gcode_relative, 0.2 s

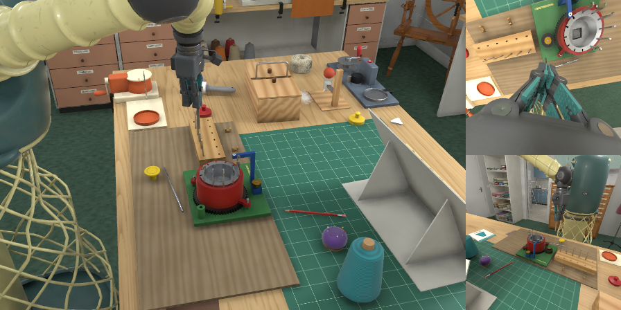R 555 -168 276, 0 1 -100, -63 -78 -1, 2. Base. Camera 218 -1276 919, 31 75 -58, 92 -38 0

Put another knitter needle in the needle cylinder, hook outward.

G91 G1 X-10.1 Y-33.3 Z-0.3 A0.1 B0.0 C7.4 S0.0
